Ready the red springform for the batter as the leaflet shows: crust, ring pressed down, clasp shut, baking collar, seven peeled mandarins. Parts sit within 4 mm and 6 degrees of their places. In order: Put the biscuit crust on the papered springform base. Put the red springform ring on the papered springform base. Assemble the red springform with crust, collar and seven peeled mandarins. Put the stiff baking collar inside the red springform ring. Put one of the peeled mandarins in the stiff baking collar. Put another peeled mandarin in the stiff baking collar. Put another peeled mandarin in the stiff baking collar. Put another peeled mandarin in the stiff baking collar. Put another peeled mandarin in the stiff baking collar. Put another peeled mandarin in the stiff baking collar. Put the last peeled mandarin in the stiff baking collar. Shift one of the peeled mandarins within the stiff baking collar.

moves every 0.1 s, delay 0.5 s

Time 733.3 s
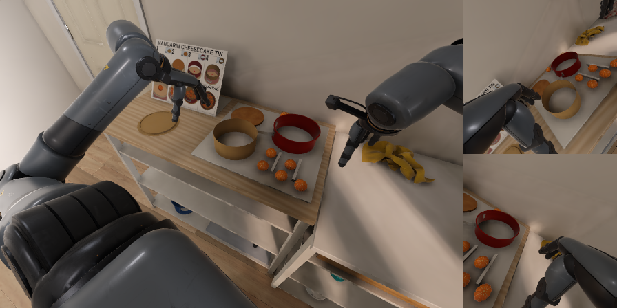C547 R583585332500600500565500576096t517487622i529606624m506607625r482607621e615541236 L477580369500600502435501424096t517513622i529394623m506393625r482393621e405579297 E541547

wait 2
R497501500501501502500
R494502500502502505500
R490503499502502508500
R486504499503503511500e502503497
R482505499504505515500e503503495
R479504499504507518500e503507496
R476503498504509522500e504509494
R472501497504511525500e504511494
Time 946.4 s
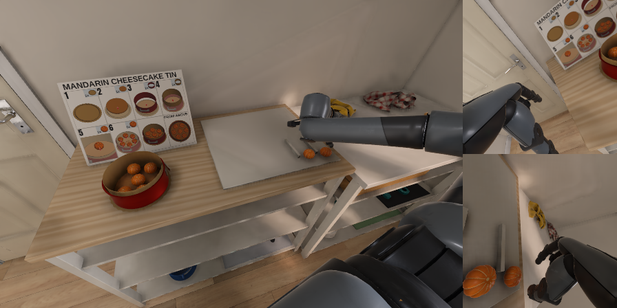C543 R600607384550585483549489587026t517517624i526576625m506544575r487540567e612541296 L360592298498600501547501412066t517511623i528400625m506456575r487460567e383553184 E472543

R500514499i500501500
R500508499
R500504500
hold
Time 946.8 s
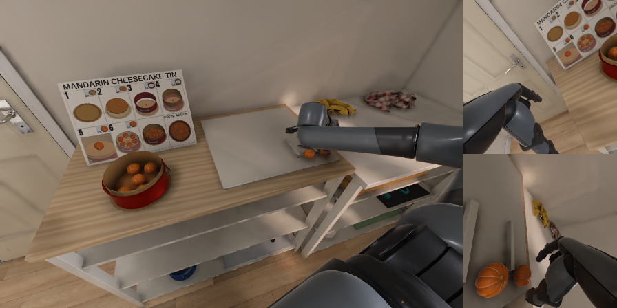C543 R600615384550585482549489587037t517510624i527583625m506544575r487540567e612548296 L360592298498600501547502412066t517511623i528400625m506456575r487460567e383553184 E472543

hold
hold
Rt500505500i500495500
Rt500511500i499489500
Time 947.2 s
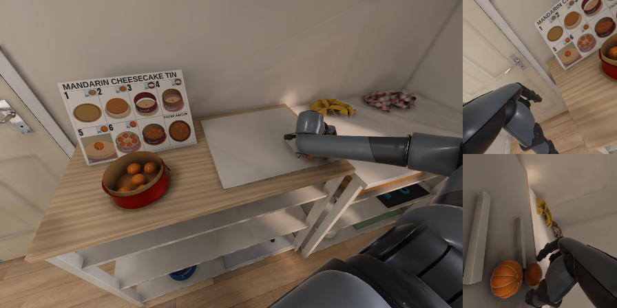C543 R600620384550585483549489587039t517508624i527584625m506544575r487540567e612553297 L360592298498600501547501412066t517511623i528400625m506456575r487460567e383553184 E472543

Rt500511500i499488500
Rt500509500i499488500
Rt500508500i499494500
Rt500499500i500497499
Rt501505499i499492498m500500498r500500498
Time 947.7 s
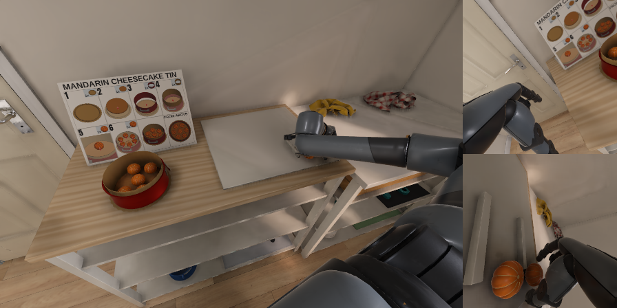C543 R600621384550585483549489587038t517509624i527583625m506544575r487540567e612554297 L360592298498600501547501412066t517511623i528400625m506456575r487460567e383553184 E472543

Rt502511498i499486496m500500497r500500497
R500493500t502514497i499486496
R500481500t502517497i499484496m500500497r500500497
R489473501500499500500m500500497r500500497
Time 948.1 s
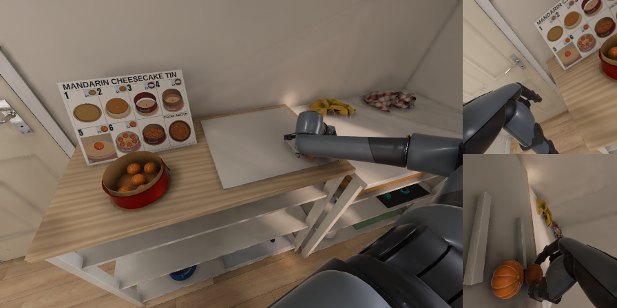C543 R600621384550585483549489587022t516519624i526572626m506544575r487540567e612554297 L360592298498600501547501412066t517511623i528400625m506456575r487460567e383553184 E472543

R471473503500498500500m500500497
R457479504500497500500m500500497r500500497
R449487504500496500500
R446491501500495500500m500500497r500500497
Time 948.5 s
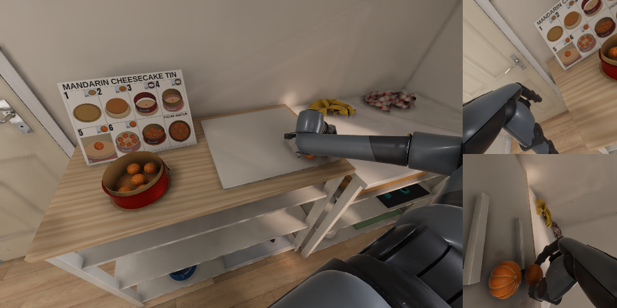C543 R600619384550585483549489587021t516519623i526569624m506544572r487541564e612553297 L360592298498600501547501412066t517511623i528400625m506456575r487460567e383553184 E472543

R446491498500495500500
R446491496500495500500m500500497r500501498
R446493494500495500500e472519523
R447494493500495500500e472512522
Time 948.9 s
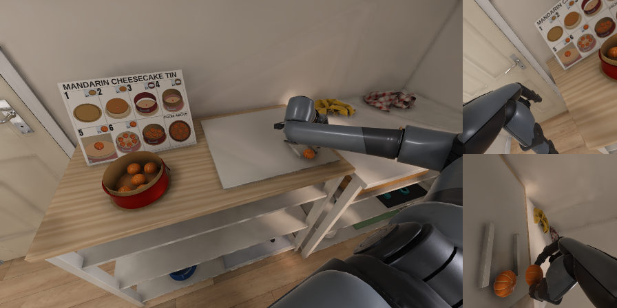C543 R586608385551585485545489588020t515519623i525568625m506544568r487541560e610554300 L360592298498600501547502412066t517511623i528400625m506456575r487460567e383553184 E472543

R448493492500495500500m500501499r500501499e474492523
R449493489500495500500e475472524
R450492487500496500500e472462524
R450493485499496501500e469462522
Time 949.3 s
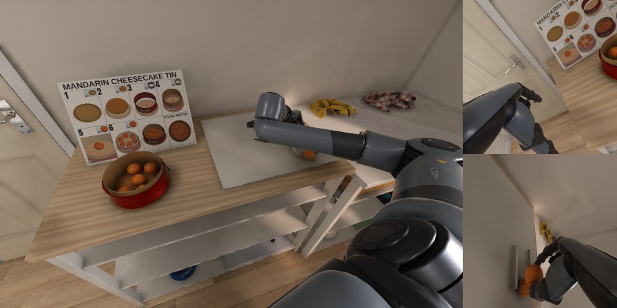C543 R562605385552585489538489592020t515519623i525568625m506544565r487541558e601566309 L360592298498600501547502412066t517511623i528400625m506456575r487460567e383553184 E472543

R449493483499495501500
R449493482500495501500
R449493482500495501500e460468513
R450493483500495500500e456470511
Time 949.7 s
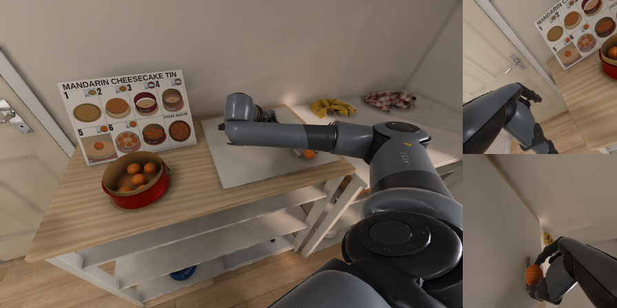C543 R539602381553584493531488594021t515519623i525568625m506545564r486542557e589563319 L360592298498600501547501412066t517511623i528400625m506456575r487460567e383553184 E472543

R449492482500496500500e456478508
R449492482499496501500t504516497r500501500e455483505
R449493484499495501500e454480500
R449493484500495501500e451474495
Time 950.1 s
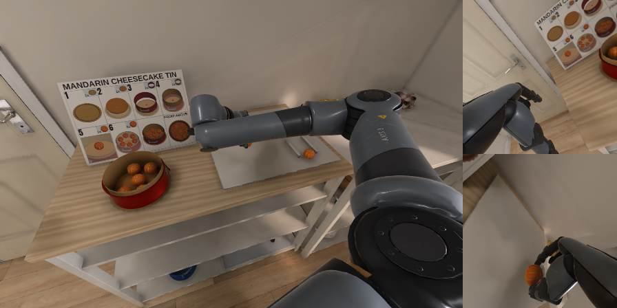C543 R516599374553585497524488596021t515519624i525568625m506545563r486542557e575550328 L360592298498600501547501412066t517511623i528400625m506456575r487460567e383552184 E472543

R450492482500495501500e452474491
R450492482500495501500e452473486
R450492484500495500500e450474480
R449493485500495500500e449478475
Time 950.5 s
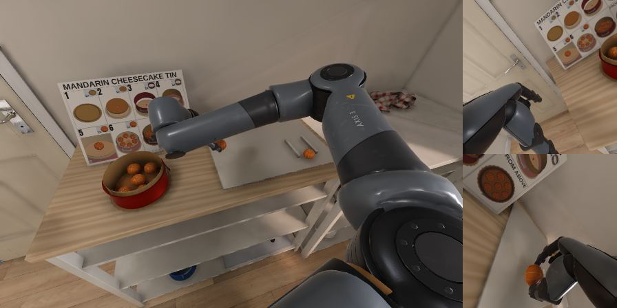C543 R493596366554584500518489598021t516519624i525568625m506545563r486543557e555540332 L360592298498600501547501412066t517511623i528400625m506456575r487460567e383553184 E472543

R448496483500495501500e451484472
R451503482500495501500e456497475
R458512483500495501500e463511481
R470518487
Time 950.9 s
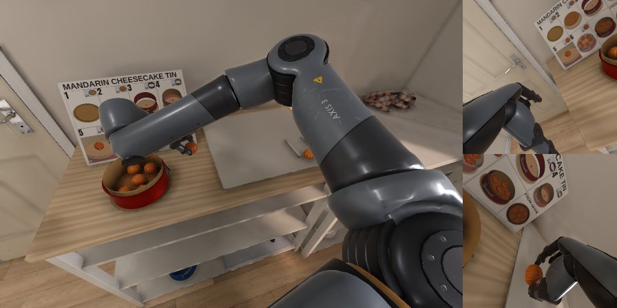C543 R471593359553584504511489599021t516519624i525568625m506545563r486543557e533528328 L360592298498600501547501412066t517511623i528400625m506456575r487460567e383553184 E472543

R484520494500498501500
R494517499
R499509501
hold
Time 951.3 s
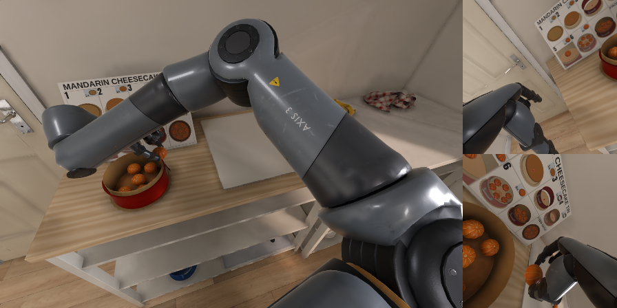C543 R449593352553584507504489599021t516519624i525568625m506545563r486543557e511522317 L360592298498600501547501412066t517511623i528400625m506456575r487460567e384553184 E472543

hold
hold
hold
hold
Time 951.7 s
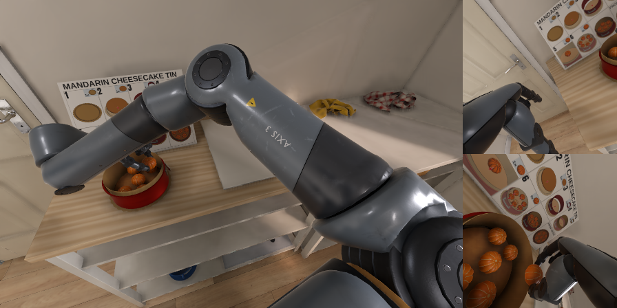C543 R442600350552585509501489599021t516519624i525568625m506545563r486543557e503529313 L360592298498600501547501412066t517511623i528400625m506456575r487460567e383553184 E472543

R501501500
hold
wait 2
R499511499
R499523499
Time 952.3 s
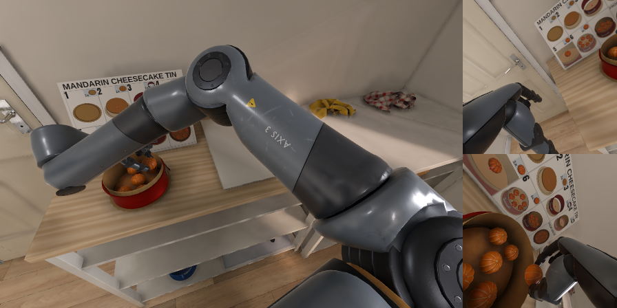C543 R442600350552585509501489599021t516519624i525568625m506545563r486543557e503529314 L360592298498600501547501412066t517511623i528400625m506456575r487460567e383553184 E472543

R500531500
R501534500
R501527500
R500517501
R500508501e495502497
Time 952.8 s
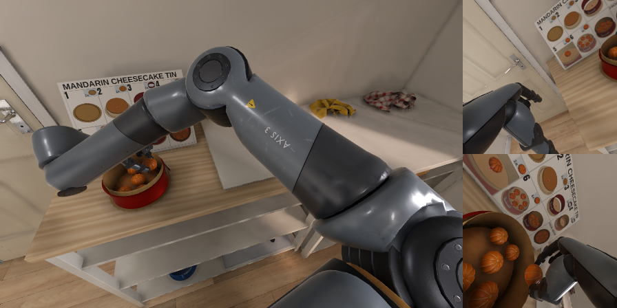C543 R442603350552585509501489599021t516519624i525568625m506545563r486543557e502531314 L360592298498600501547502412066t517511623i528400625m506456575r487460567e383553184 E472543

R500504500e498499498
hold
hold
hold
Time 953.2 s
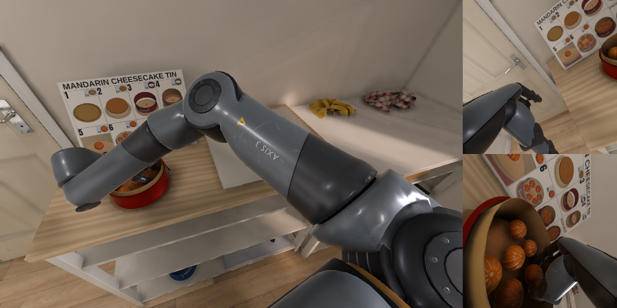C543 R442616349552585509501489599021t516519624i525568625m506545563r486543557e500539314 L360592298498600501547501412066t517511623i528400625m506456575r487460567e383553184 E472543

Rt501508499i499493499
Rt501500500i500499500
Rt500499500i500501500
Rt500498500i500501500
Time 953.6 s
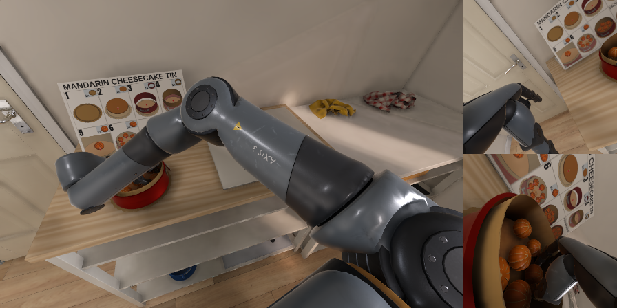C543 R442619350552585509501489599021t516519624i525568625m506545563r486543557e499540313 L360592298498600501547502412066t517511623i528400625m506456575r487460567e383553184 E472543

hold
hold
R501493500i500500499
R500481500t501500500
R500467500
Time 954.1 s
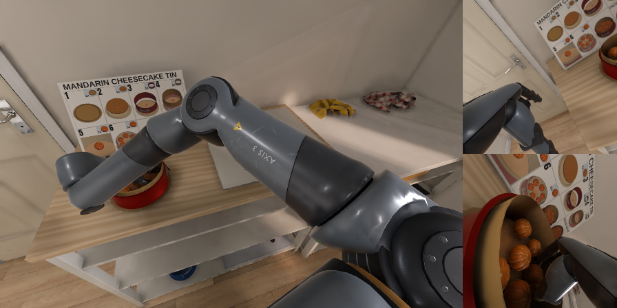C543 R442619350552585509501489599023t516518624i526570625m506545563r486543557e499540313 L360592298498600501547501412066t517511623i528400625m506456575r487460567e383553184 E472543

R502457500
R509454504500500501500e516470504
R521459513500501503500t500501500i500502500m500499504r500499503e528469510
R532469522499502506500t500502500m500499507r500499505e540473516
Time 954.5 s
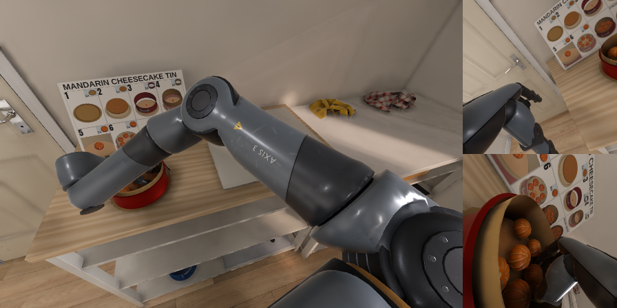C543 R442618350552585509501489599025t516516624i526571625m506545563r486543557e500539314 L360592298498600501547501412066t517511623i528400625m506456575r487460567e383553184 E472543

R540483528499502507500t500503500m500498507r500499505e547480518
R545493531499502507500m500500506r500499505e551486517
R545498532499501508500m500500505r500499504e552491515
R544501531499501508500r500499504e551495512
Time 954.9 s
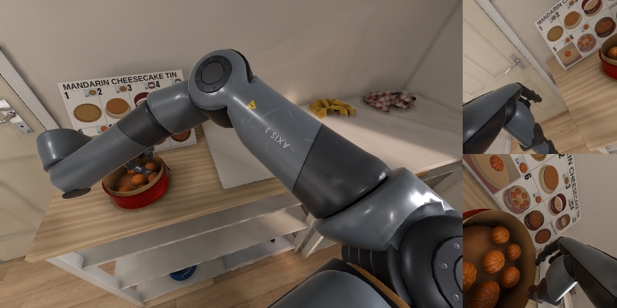C543 R443601350551585509501489599025t517516624i526571624m506545563r486543557e505529315 L360592298498600501547501412066t517511623i528400625m506456575r487460567e384553184 E472543

R544504530499502508500r500499503e549498508
R544505529499502508500e549501505
R545505529499502508500e549503502
R546505528499502508500e548504499
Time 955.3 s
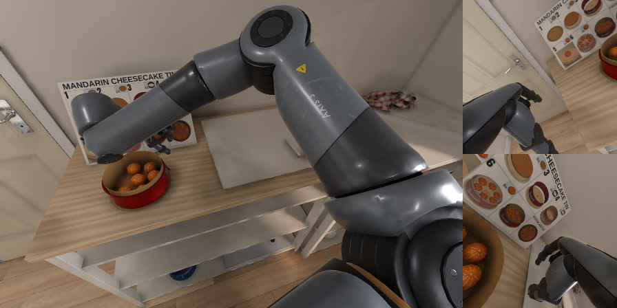C543 R459591362543590507504490599023t517519624i526573624m506543571r487542562e524519322 L360592298498600501547501412066t517511623i528400625m506456575r487460567e383553184 E472543

R546506527500501508500e547505495
R545505526500501508500e545508493
R546504526500502509500e543508490
R547504525500502509500e542507487
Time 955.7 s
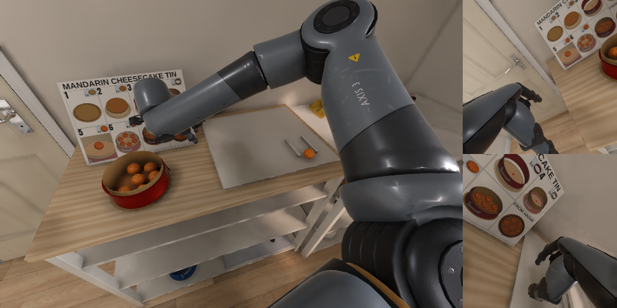C543 R478593375531595505508492599022t517519624i526573624m506543574r487540566e547518326 L360592298498600501547501412066t517511623i528400625m506456575r487460567e383553184 E472543

R549503523500502509500e540508484
R551503520500501509500e539508481
R552504516500501509500
R552505511500502509500
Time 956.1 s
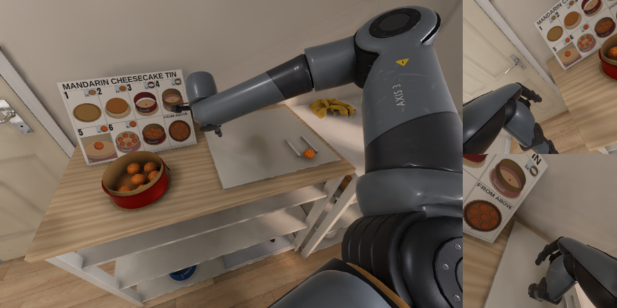C543 R498595387519598504511494599022t517519624i526573624m506543575r487540567e567520324 L360592298498600501547501412066t517511623i528400625m506456575r487460567e383553184 E472543

R551505508500502508500
R551505504500502508500
R552506498500502509500
R552506490500501508500
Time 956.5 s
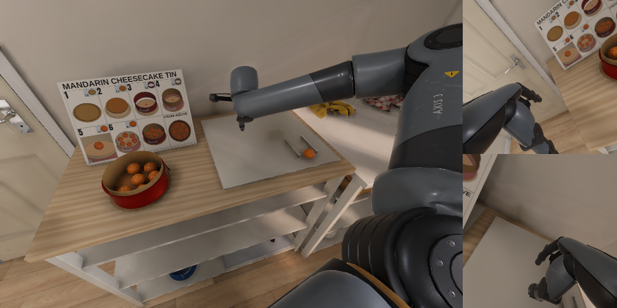C543 R519597397505600503514496599022t517519624i526573624m506543575r487540567e586523317 L360592298498600501547501412066t517511623i528400625m506456575r487460567e383553184 E472543

R550504485500501507500
R548504479500502507500
R546504474500501507500
R544504472500501506500e519513454
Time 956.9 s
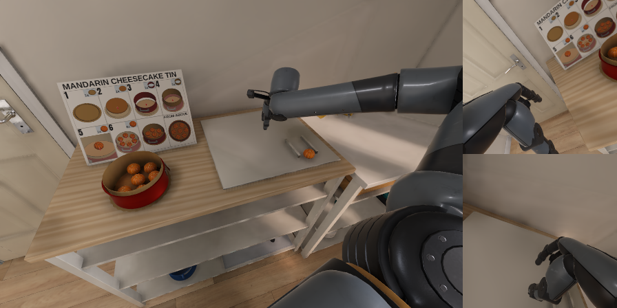C543 R539599400494600503516498599022t517519624i526573624m506543575r487540567e600528306 L360592298498600501547501412066t517511623i528400625m506456575r487460567e383553184 E472543

R540506473500501506500e515514456
R532509478500501505500
R521511487
R510510495e500497496
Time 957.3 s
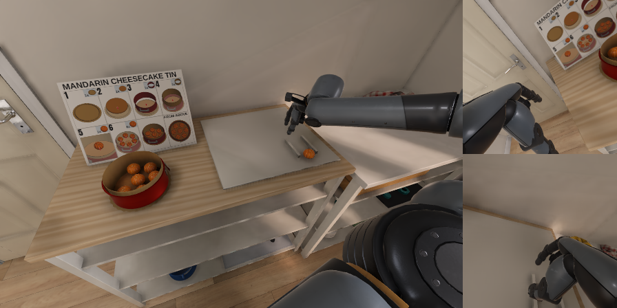C543 R561601396482598503518500598022t517519624i526573624m506543575r487540567e612532289 L360592298498600501547501412066t517511623i528400625m506456575r487460567e383553184 E472543

R503507499e499494501 L499501500
R500504500e499495502
R501501499 L500499500
R501499499500500501500
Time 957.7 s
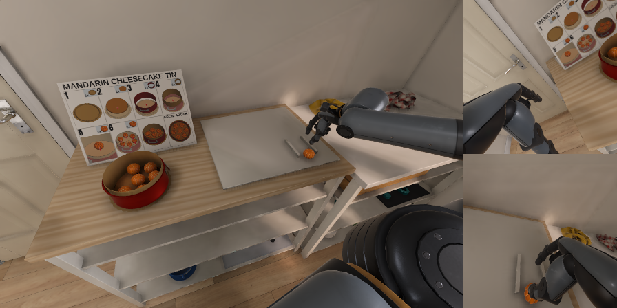C543 R580604383472596505520501598022t517519624i526573624m506543575r487540567e619537271 L360592298498600501547502412066t517511623i528400625m506456575r487460567e383553184 E472543

hold
hold
R499510501t500494500i501506501
R500521501t500489500i501511501
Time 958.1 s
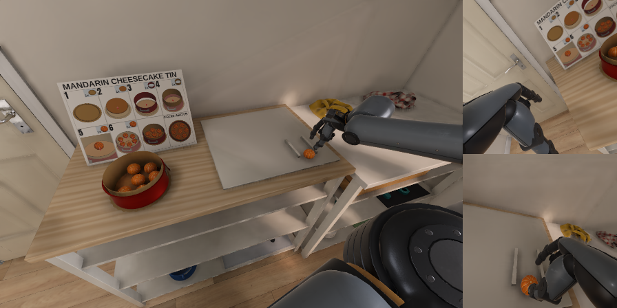C543 R583607381471596504520502598022t517519624i526573624m506543575r487540567e619535269 L360592298498600501547501412066t517511623i528400625m506456575r487460567e383552183 E472543

R501525502
R501524502e496495514
R501520501e496495513
R500515499e497498510 L500500500
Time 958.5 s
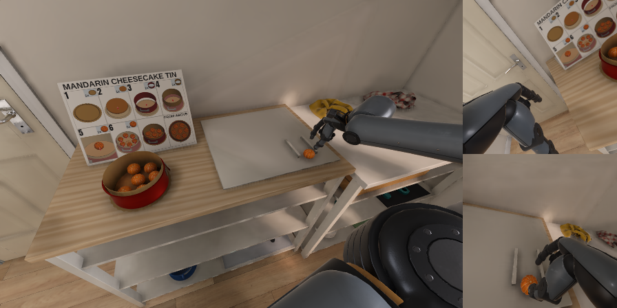C543 R583607381471596504520502598022t517519624i526573624m506543575r487540567e619535269 L360592298498600501547502412066t517511623i528400625m506456575r487460567e383553184 E472543

R500508499e498498506
R499504499e499498503
R499502499
hold
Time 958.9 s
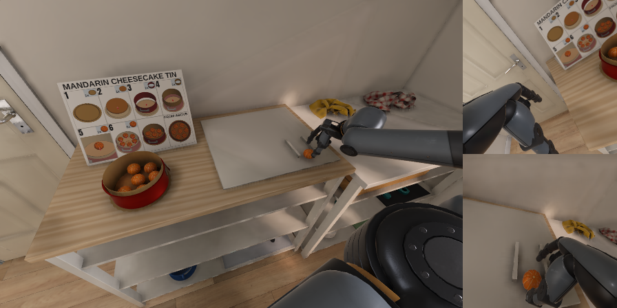C543 R583617382471596504520502598038t517509624i527584625m506543575r487540567e617534274 L360592298498600501547501412066t517511623i528400625m506456575r487460567e383553184 E472543

hold
hold
hold
Rt500504500i500499500
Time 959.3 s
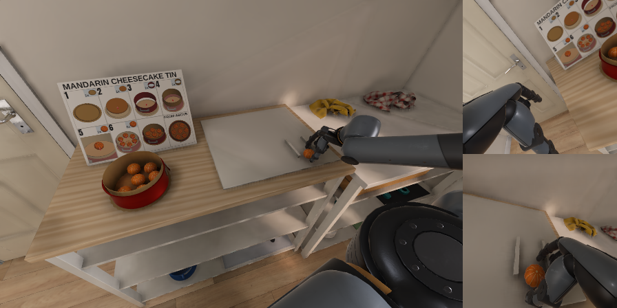C543 R583622382471596504520502598039t517509624i527584625m506543575r487540567e617533277 L360592298498600501547502412066t517511623i528400625m506456575r487460567e383553184 E472543

Rt500510500i499493500
Rt500513500i499489500
Ri499489500
Rt500508500
Rt501498500i500496499
Rt501504499i499491498m500500499r500500498
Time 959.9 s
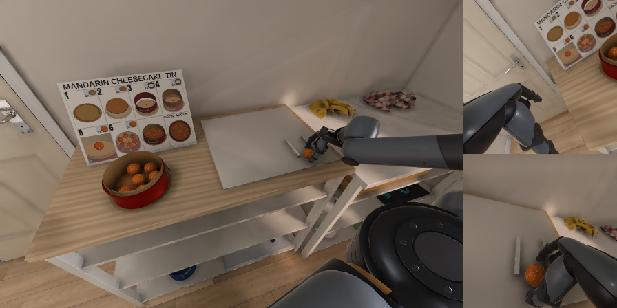C543 R583622382471596504520502598036t517510624i527583625m506543575r487540567e617533277 L360592298498600501547501412066t517511623i528400625m506456575r487460567e383553184 E472543

Rt502510497i499485496m500500497r500500497
R500498500t501515497i499486497
R499487500t502517497i499485497m500500497r500500497
R495477500t502516497m500500497r500500497
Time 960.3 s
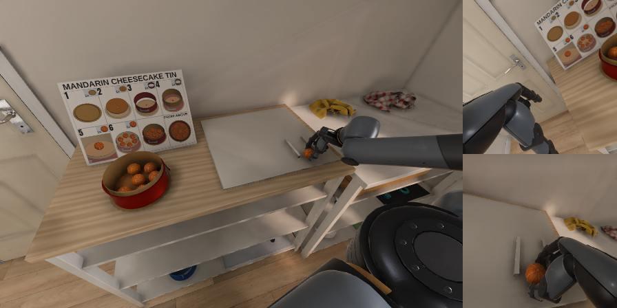C543 R583622382471596504520502598023t516520624i526574626m506543575r487540567e617533277 L360592298498600501547501412066t517511623i528400625m506456575r487460567e383553184 E472543

R481474501t503516497i499485496m500500497
R465476503500499499500m500500497r500500497
R454483504
R449491503500498500500i499485496m500500497r500501497
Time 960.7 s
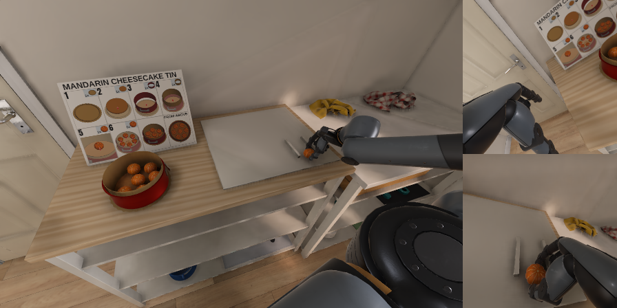C543 R583621382471595504520502598021t516519623i526571625m506543572r487540564e617533277 L360592298498600501547501412066t517511623i528400625m506456575r487460567e383553184 E472543

R446494501
R444493499500498500500
R445492497m500501498r500501498
R448492497500499500500
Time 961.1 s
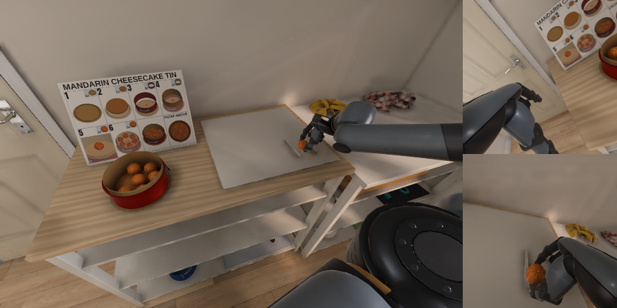C543 R575611382471596504520501598020t515520623i526570625m506543569r487540561e617532276 L360592298498600501547502412066t517511623i528400625m506456575r487460567e383553184 E472543

R448493494500498501500
R448494492500498501500
R448495490500498500500
R449494488
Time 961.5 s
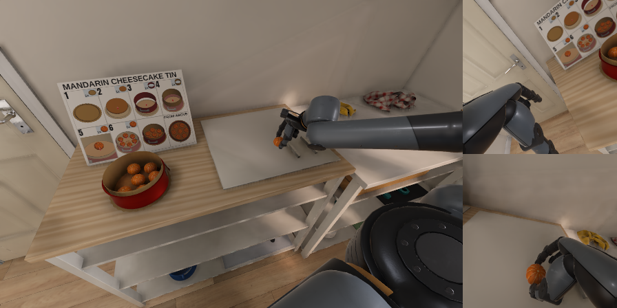C543 R548607383471596504517501599020t515520623i526570625m506544566r487541558e614531286 L360592298498600501547502412066t517511623i528400625m506456575r487460567e383553184 E472543

R448493487500499500500e475495528
R447493487500498500500e469493529
R446491488500498500500e466493528
R445491488e462495528
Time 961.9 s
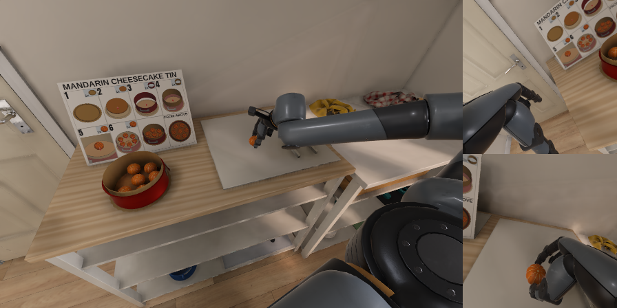C543 R525605380471596503515502599021t515520623i526570625m506545564r487542556e607531298 L360592298498600501547501412066t517511623i528400625m506456575r487460567e383553184 E472543

R448492486500498500500t505515497m500501499r500501500e462495524
R450493484e463495520
R452492483500498501500e461496517
R452492482e460496515
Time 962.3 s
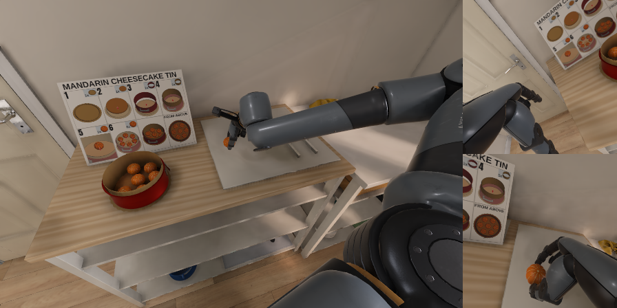C543 R505602375471596502513502599021t515520623i526570625m506545564r487542556e596529311 L360592298498600501547501412066t517511623i528400625m506456575r487460567e383553184 E472543

R451492481500499500500e457496513
R451493480501498500500e455497510
R451493481e456496506
R451492483500498500500
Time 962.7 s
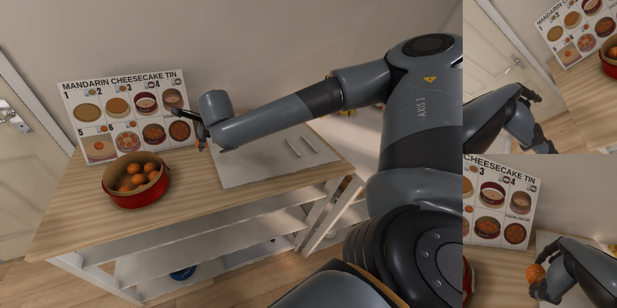C543 R482598369471596501511502599021t516520623i526570625m506545564r486543556e579527322 L360592298498600501547501412066t517511623i528400625m506456575r487460567e383553184 E472543

R451493485
R451494487500498501500
R450495486e453502495
R450498485500499500500e452502491
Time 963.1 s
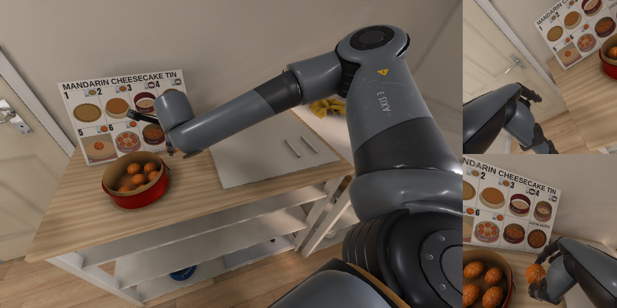C543 R460596361471596501508502600021t517520623i526570625m506545563r486543556e561525328 L360592298498600501547501412066t517511623i528400625m506456575r487460567e383553184 E472543

R453505486501498500500e455509490
R460515489e462514490
R476520494e476514494
R491520498500500501500e489511498
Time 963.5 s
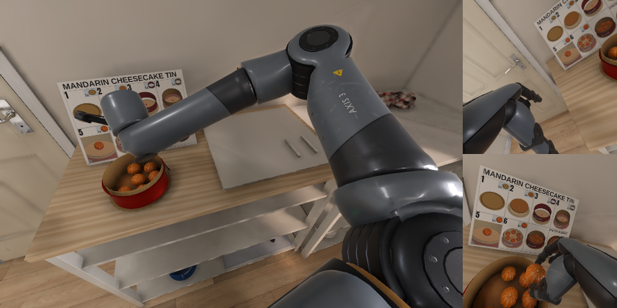C543 R435592354471596500506502600021t517520623i526570625m506545563r486543556e540525329 L360592298498600501547501412066t517511623i528400625m506456575r487460567e383553184 E472543

R499513500
R502506500
hold
R500501500
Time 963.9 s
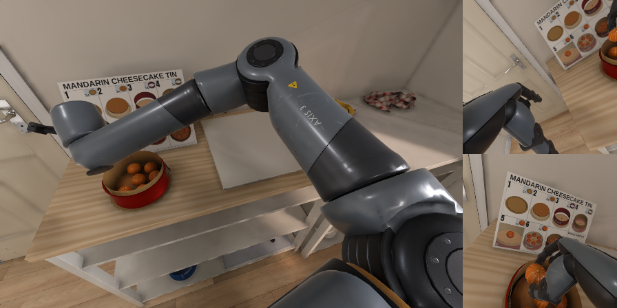C543 R416596348472596500504502600021t517520623i526570625m506545563r486543556e521529324 L360592298498600501547501412066t517511623i528400625m506456575r487460567e384553184 E472543

Rt502516497
hold
R501502500
R500513500
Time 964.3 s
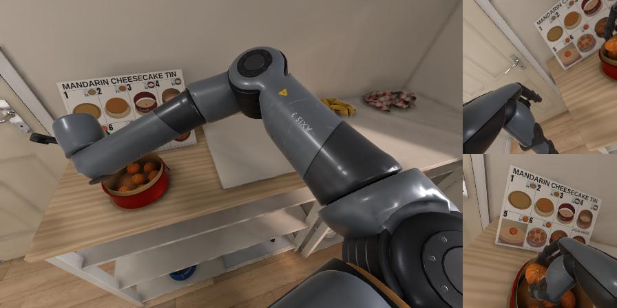C543 R415601348471596499504502600021t517520623i526570625m506545563r486543556e517532324 L360592298498600501547501412066t517511623i528400625m506456575r487460567e383553184 E472543

R499525499
R499533500
R499535501e494517500
R500529500e494513499
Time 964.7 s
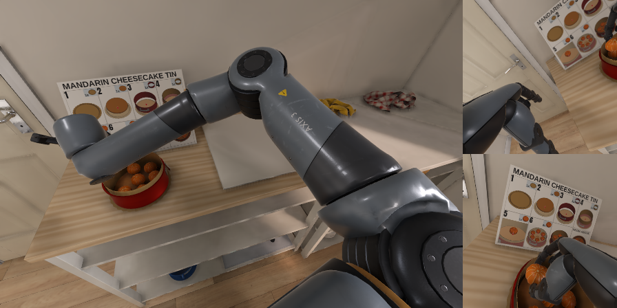C543 R415601348471596500504502600021t516520623i526570625m506545563r486543556e517532324 L360592298498600501547501412066t517511623i528400625m506456575r487460567e383553184 E472543

R501519500
R502510500
R501504500
hold
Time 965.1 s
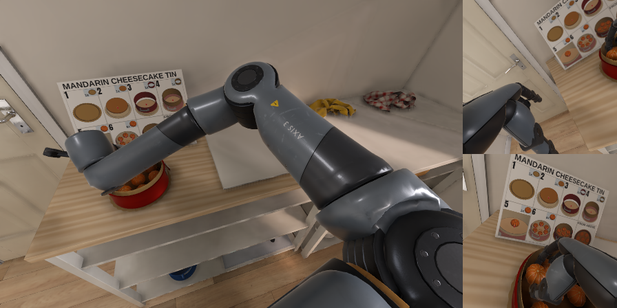C543 R414613348471596499504502600021t515520623i526570625m506545563r486543556e516538324 L360592298498600501547501412066t517511623i528400625m506456575r487460567e383553184 E472543

hold
R501500499
R501499498
R501499498
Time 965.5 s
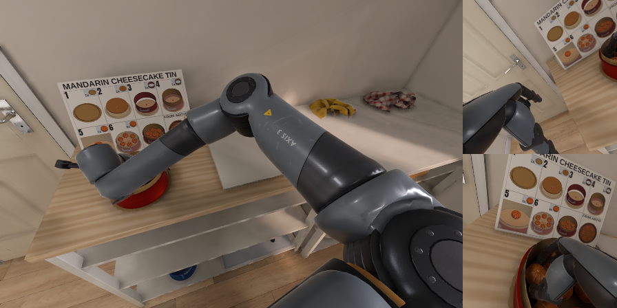C543 R414620348470596500504501600021t516520623i526570625m506545563r486543556e514542324 L360592298498600501547502412066t517511623i528400625m506456575r487460567e383553184 E472543

R501500498
R501501498
R501503499
hold
hold
